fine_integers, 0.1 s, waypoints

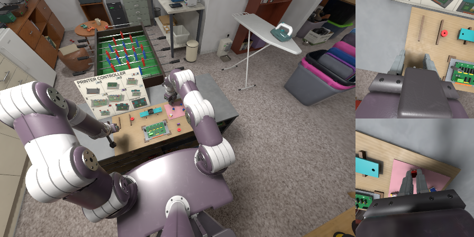R 585 -171 43, 1 0 -100, 49 -87 0, 14. L 438 255 132, 48 8 -87, 3 -100 -8, 49. Base. Camera 7 -22 805, 48 -17 -86, -33 -94 0
58528,-17149,4349,-30369,-7980,-129,1358,43791,25492,13217,-29655,-108,-7572,4935,0,0,0

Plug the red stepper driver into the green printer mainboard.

58604,-17217,4451,-30425,-8071,-165,0,43789,25490,13220,-29729,-41,-7652,4935,-1,-21,-7
